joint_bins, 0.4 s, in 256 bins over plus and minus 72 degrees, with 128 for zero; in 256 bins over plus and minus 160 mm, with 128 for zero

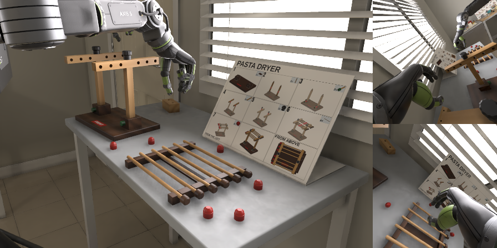R joints 100 58 -96 99 81 -57 25, 550 -252 210, -1 0 -100, 94 34 0, 29, tips 16 27 124, 23 70 125, 6 71 125, -10 40 66, -22 39 59. L joints 102 70 -86 102 125 -48 -30, 501 221 337, 24 -35 -91, -52 75 -42, 46, tips 15 -16 124, 23 -77 125, 6 -77 125, -10 -40 66, -21 -39 59. Torso joints 471. Base. Camera 257 -1054 401, 35 88 -33, 93 -37 0

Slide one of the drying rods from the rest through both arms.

113 124 124 102 131 146 109 38 128 128 128 128 126 128 129 127 128 128 129 129 128 128 130 128 128 128 128 128 128 128 123 128 128 128 128 128 128 128 128 128 128 128 128 128 128 128 129 128 128 128
